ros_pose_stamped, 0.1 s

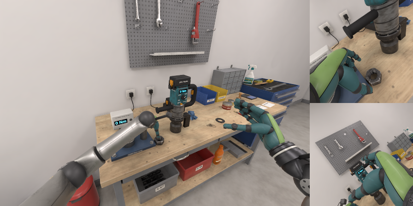R 558 -114 375, 38 92 4, 84 -37 40, 96, tips 15 -12 123, 21 106 124, 4 106 125, -13 107 122, -28 104 102. L 712 196 119, 24 -17 -95, -90 -40 -15, 55, tips 15 1 125, 15 -94 126, 6 -44 74, -10 -40 66, -21 -39 60. Camera 138 28 584, 86 27 -43, 30 -95 0
right_pose: {position: {x: 0.5576, y: -0.1142, z: 0.3749}, orientation: {x: -0.487, y: -0.495, z: -0.668, w: 0.268}}
right_gripper: {position: 0.0960}
right_thumb: {thumb_x: 0.0149, thumb_y: -0.0119, thumb_z: 0.1231}
right_index: {index_x: 0.0211, index_y: 0.1056, index_z: 0.1242}
right_middle: {middle_x: 0.0039, middle_y: 0.1062, middle_z: 0.1253}
right_ring: {ring_x: -0.0126, ring_y: 0.1067, ring_z: 0.1216}
right_little: {little_x: -0.0282, little_y: 0.1043, little_z: 0.1022}
left_pose: {position: {x: 0.7120, y: 0.1961, z: 0.1194}, orientation: {x: 0.823, y: -0.547, z: 0.150, w: 0.006}}
left_gripper: {position: 0.0547}
left_thumb: {thumb_x: 0.0151, thumb_y: 0.0007, thumb_z: 0.1246}
left_index: {index_x: 0.0153, index_y: -0.0944, index_z: 0.1257}
left_middle: {middle_x: 0.0060, middle_y: -0.0436, middle_z: 0.0742}
left_ring: {ring_x: -0.0097, ring_y: -0.0404, ring_z: 0.0662}
left_little: {little_x: -0.0212, little_y: -0.0391, little_z: 0.0596}

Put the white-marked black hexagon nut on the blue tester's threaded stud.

right_pose: {position: {x: 0.5577, y: -0.1142, z: 0.3750}, orientation: {x: -0.486, y: -0.495, z: -0.668, w: 0.268}}
left_pose: {position: {x: 0.7330, y: 0.1913, z: 0.0951}, orientation: {x: 0.816, y: -0.566, z: 0.118, w: -0.006}}
left_gripper: {position: 0.0544}
left_thumb: {thumb_x: 0.0152, thumb_y: 0.0004, thumb_z: 0.1246}
left_index: {index_x: 0.0155, index_y: -0.0940, index_z: 0.1256}
left_middle: {middle_x: 0.0061, middle_y: -0.0436, middle_z: 0.0743}
left_ring: {ring_x: -0.0097, ring_y: -0.0404, ring_z: 0.0663}
left_little: {little_x: -0.0209, little_y: -0.0388, little_z: 0.0600}
